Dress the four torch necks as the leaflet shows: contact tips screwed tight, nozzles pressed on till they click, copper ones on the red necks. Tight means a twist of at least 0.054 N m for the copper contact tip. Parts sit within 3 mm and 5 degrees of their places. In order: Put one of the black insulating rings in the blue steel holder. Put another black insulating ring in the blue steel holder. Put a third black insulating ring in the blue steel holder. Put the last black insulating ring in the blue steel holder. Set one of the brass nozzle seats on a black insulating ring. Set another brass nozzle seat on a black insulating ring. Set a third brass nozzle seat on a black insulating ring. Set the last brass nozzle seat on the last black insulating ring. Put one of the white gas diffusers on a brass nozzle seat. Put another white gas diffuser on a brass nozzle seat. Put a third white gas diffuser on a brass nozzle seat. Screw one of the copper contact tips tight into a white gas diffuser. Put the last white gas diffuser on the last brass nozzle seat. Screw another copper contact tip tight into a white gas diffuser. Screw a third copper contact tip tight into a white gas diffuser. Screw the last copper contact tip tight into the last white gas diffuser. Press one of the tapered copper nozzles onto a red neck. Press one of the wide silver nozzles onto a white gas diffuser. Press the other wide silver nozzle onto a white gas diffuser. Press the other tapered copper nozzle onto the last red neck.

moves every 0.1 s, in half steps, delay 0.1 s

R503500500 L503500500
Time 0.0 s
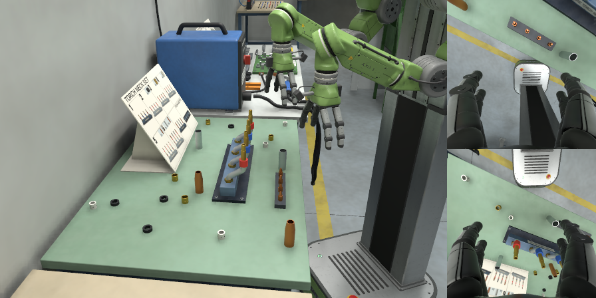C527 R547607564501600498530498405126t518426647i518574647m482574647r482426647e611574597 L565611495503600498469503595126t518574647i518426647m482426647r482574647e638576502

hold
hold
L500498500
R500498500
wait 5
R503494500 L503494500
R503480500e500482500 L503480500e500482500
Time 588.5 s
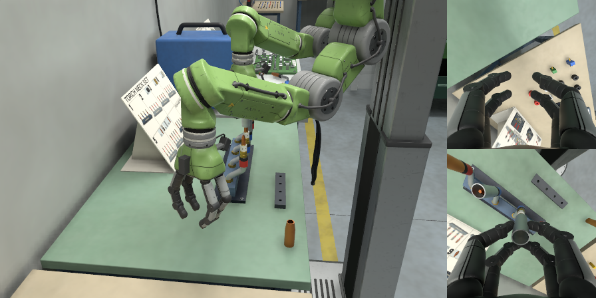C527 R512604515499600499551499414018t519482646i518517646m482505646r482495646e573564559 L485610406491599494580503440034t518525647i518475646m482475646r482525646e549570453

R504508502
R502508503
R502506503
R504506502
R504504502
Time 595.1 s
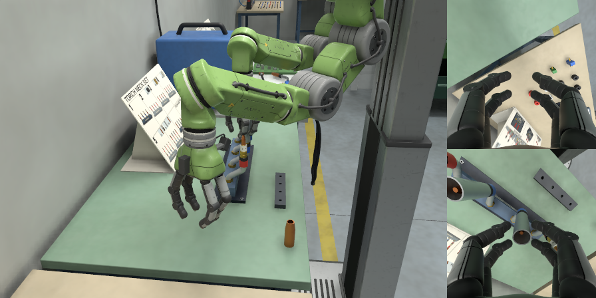C527 R511617515498600498551500414029t518478647i518523647m482524647r482476647e574571560 L485610406491599494580503440034t518525647i518475646m482475646r482525646e549570453

R503498500t500506500i500495500m500494500r500506500
Rt500506500i500495500m500494500r500506500
Rt501500500i500501500
Rm500494500r500506500
Rt500499499i500500499m500494500r500506500
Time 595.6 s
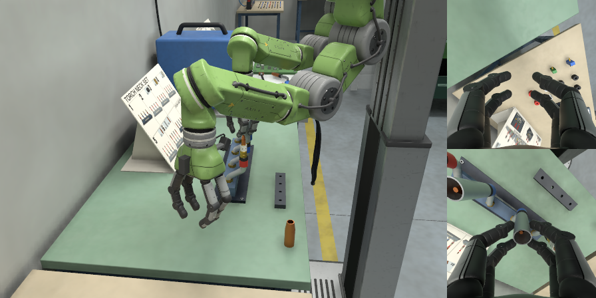C527 R511617515498600498551500414025t519481647i518521647m482516647r482484647e574571560 L485610406491599494580503440034t518525647i518475646m482475646r482525646e549570453

Rm500494500r500506500
Rm500494500r500506500
Rm500494500r500506500
Rm500494500r500506500
Rt500504499i500496499m500495498r500505498
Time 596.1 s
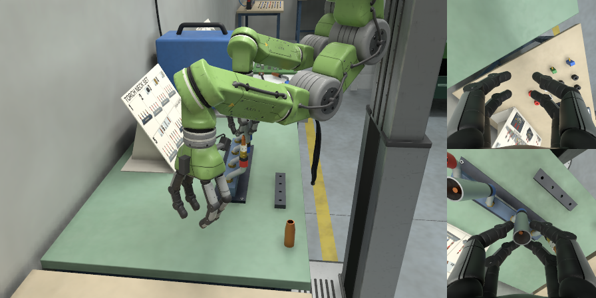C527 R511617515498600498551500414025t518480647i518521647m482508647r482492647e574571560 L485610406491599494580503440034t518525647i518475646m482475646r482525646e549570453

Rt500511496i500485495m500486493r500514493
Rt500518493i500476490m500478487r500522487
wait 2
R504498502i500476490m500479488r500521488
Rt500516493r500522488
R504498502m500478488
hold
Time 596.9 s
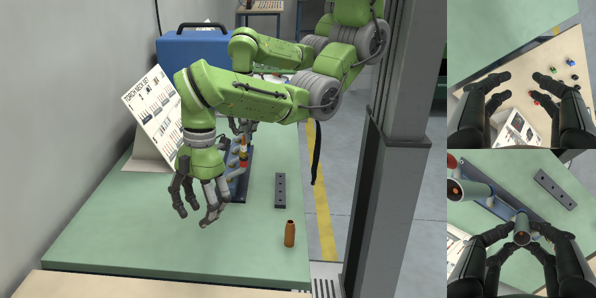C527 R511617515498600498551500414019t518483646i518519646m482505646r482495646e574571560 L485610406491599494580503440034t518525647i518475646m482475646r482525646e549570453

hold
R504500502t500511496i500484495m500485493r500515493
R504502502t500508498i500489497m500490496r500510496
R504504502t500508497
R504506502t500509497i500487496m500489495r500512495
R502506503t500511496i500485495m500486493r500514493
R502508503t500513495i500482493m500483491r500517491
R502510503t500515494i500479492m500481489r500519489
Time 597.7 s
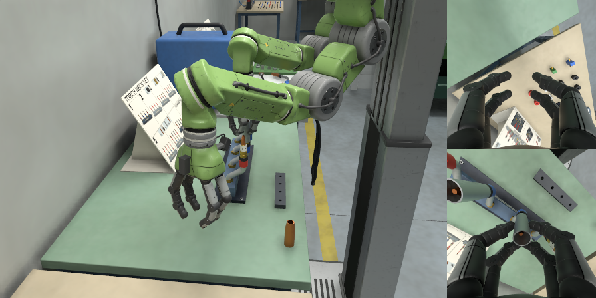C527 R511617515498600498551499414020t518483646i518519646m482506646r482495646e574571560 L485610406491599494580503440034t518525647i518475646m482475646r482525646e549570453

R504510502t500516494i500477491m500479488r500521488
R504510502t500518492i500475489m500476486r500523486
R502510503
R501512504
Ri500476490
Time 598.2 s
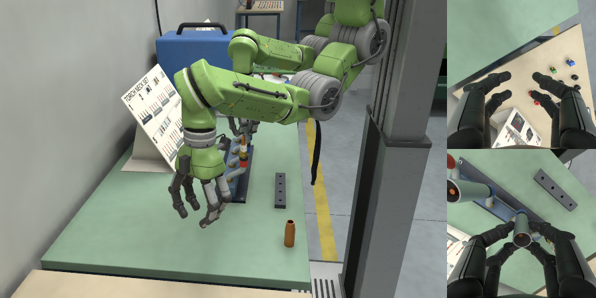C527 R511618515498600498551499414018t518483646i518518645m482505646r482495646e574571560 L485610407491599494580503440034t518525647i518475646m482475646r482525646e549570453

R502512503
hold
hold
R500508503
hold
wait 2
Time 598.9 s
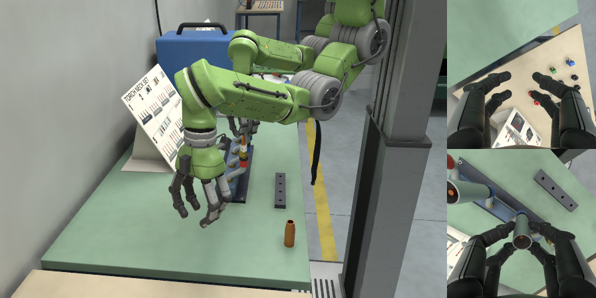C527 R512619515498600498551499414018t519484645i518518645m482505646r482495646e574571560 L485610406491599494580503440034t518525647i518475646m482475646r482525646e549570453

R501506502
R500504500
R498502501t500513495i500481493m500482490r500518490
Rt500504498i500493498m500494497r500506497
Rt500499500i500501500m500501500r500499500
Rt500499500m500501500r500499500
Rt500499500i500501500m500502500r500499500
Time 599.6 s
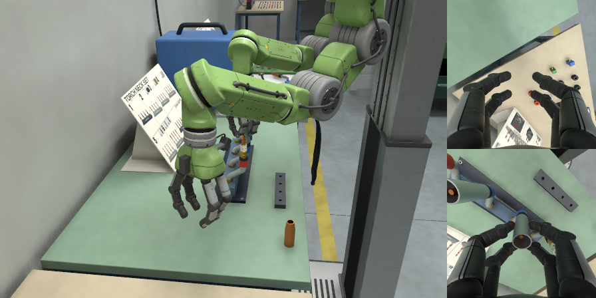C527 R511619515498600498551499414022t519482646i518520646m482507646r482493646e574571560 L485610406491599494580503440034t518525647i518475646m482475646r482525646e549570453

Rt500498500i500501500m500502500r500498500
Rt500494500i500505500m500507500r500493500
Rt500489500i500511500m500516500r500483500
Rt500492500i500511500m500516500r500483500
Rt500497501i500506501
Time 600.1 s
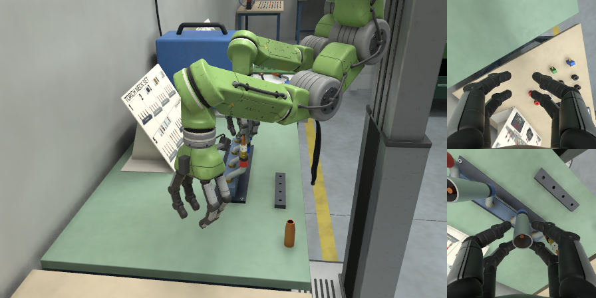C527 R511619515498600498551500414041t519472646i518529646m482520646r482480646e574572560 L485610406491599494580503440034t518525647i518475646m482475646r482525646e549570453

Rt500502501i500499501
R503496500i500496501
R503494500i500495500
R503492500
R502490499
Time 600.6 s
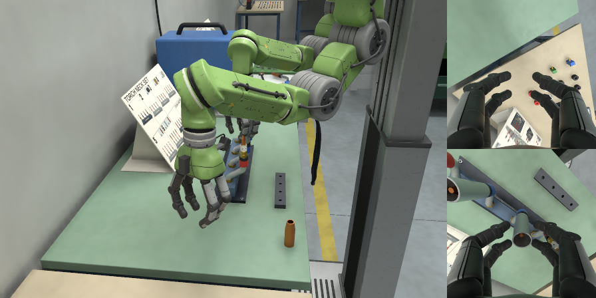C527 R511618515498600498551500414036t519474647i518527647m482525646r482474646e574571560 L485610406491599494580503440034t518525647i518475646m482475646r482525646e549570453

R502492499
R503494500
R503496500
R503496500
hold
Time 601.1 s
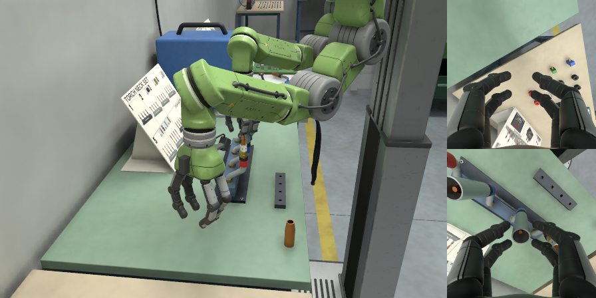C527 R511616515498600498551500414036t519474647i518526647m482525646r482474646e574571560 L485610406491599494580503440034t518525647i518475646m482475646r482525646e549570453

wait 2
R501500502t500505500i500495500m500496501r500504501
hold
R501498502t500506500i500495500m500496500r500504500
R501498502t500505500i500495500m500494500r500506500
Rt500505500i500495500m500494500r500506500
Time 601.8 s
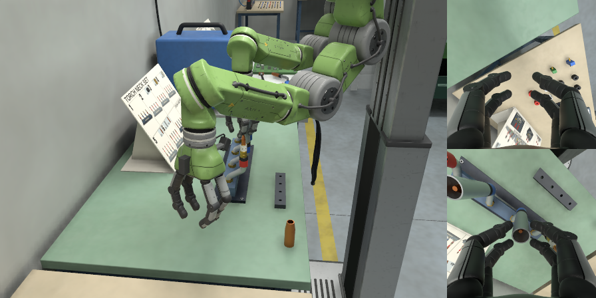C527 R511616515498600498551500414026t519480647i518521647m482522647r482478647e574571560 L485610406491599494580503440034t518525647i518475646m482475646r482525646e549570453

Rt500501500i500495500
Ri500500499m500494500r500506500
Ri500500499m500494499r500506499
Rm500494499
Rm500495500r500505500
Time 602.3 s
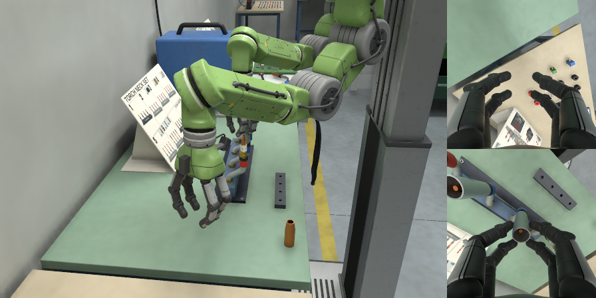C527 R511616515498600498551500414024t519480647i518521647m482513647r482487647e574571560 L485610406491599494580503440034t518525647i518475646m482475646r482525646e549570453

Rm500496500r500504500
Rm500496500r500504500
Rm500495500r500505500
Rm500495500r500505500
Rt500502499m500499500r500501500
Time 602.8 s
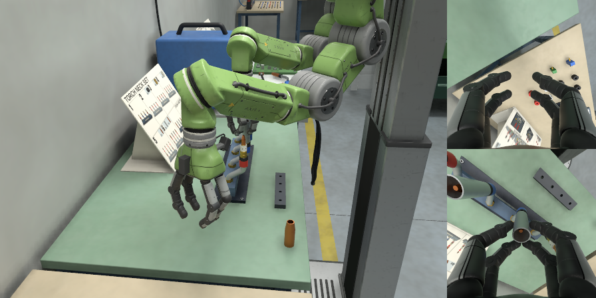C527 R511616515498600498551500414025t519480647i518521646m482507647r482492647e574571560 L485610406491599494580503440034t518525647i518475646m482475646r482525646e549570453

R502500503t500512495i500486495m500488493r500512493
Rt500521491i500473489m500476485r500524485
R504500502t500526488i500465482m500468478r500532478
hold
R504498502r500530480
Rm500470480
hold
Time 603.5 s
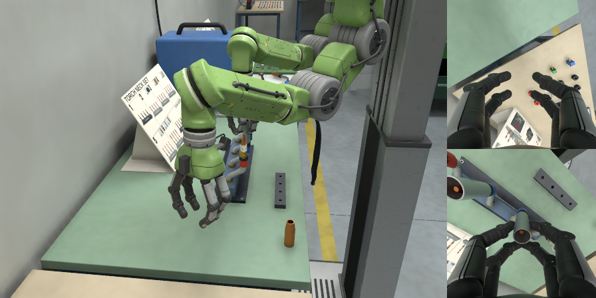C527 R511617515498600498551500414019t519483646i518519646m482504645r482495645e574571560 L485610406491599494580503440034t518525647i518475646m482475646r482525646e549570453

Rt500518492i500474489m500477487r500523487
Rt500519491i500472487m500476485r500524485
Rt500522490i500469485m500473483r500527483
hold
R504498502t500515494i500478491m500481490r500519490
Rt500512496i500483494m500485493r500515493
R505498504t500511496i500484494m500487493r500513493
hold
R505500504r500514493
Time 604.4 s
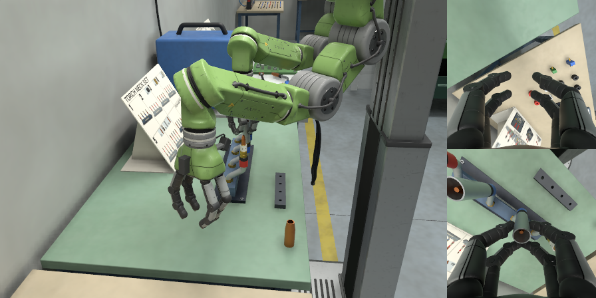C527 R511616515498600498551500414020t519482647i518519646m482505646r482494645e574571560 L485610406491599494580503440034t518525647i518475646m482475646r482525646e549570453

R504502502
hold
R501504502t500514494i500481493m500483491r500517491
R501506502t500517493i500478491m500480489r500520489
Rt500519491i500474488m500477486r500523486
